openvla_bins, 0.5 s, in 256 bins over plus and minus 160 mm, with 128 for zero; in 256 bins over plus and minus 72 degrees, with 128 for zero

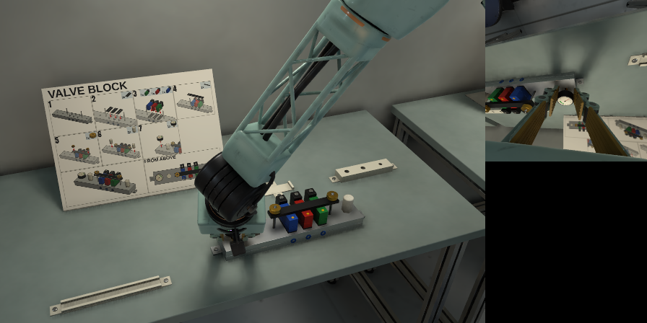R -22 154 1093, -1 34 94, -100 1 -2, 40. Camera 823, 1 -81 -58

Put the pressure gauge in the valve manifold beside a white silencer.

128 128 128 128 128 128 44
